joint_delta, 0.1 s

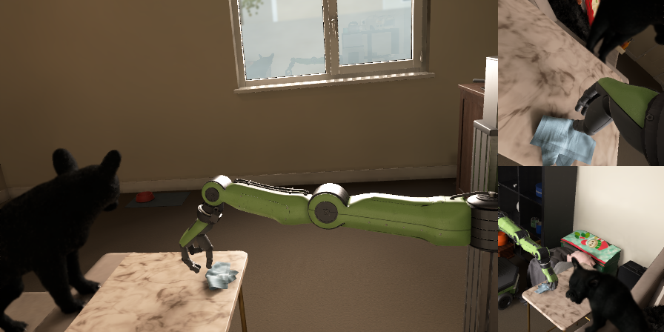R joints 94 100 13 -76 -13, -33 -849 640, -3 18 -98, 2 -98 -18, 18, tips 15 30 124, 23 63 125, 6 63 125, -10 40 66. Torso joints 251. Camera 953 -524 1221, -94 -16 -29, -14 99 -10

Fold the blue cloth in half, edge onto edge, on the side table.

R500500492507500501t500500500i500500500m500500500r500500500 T513
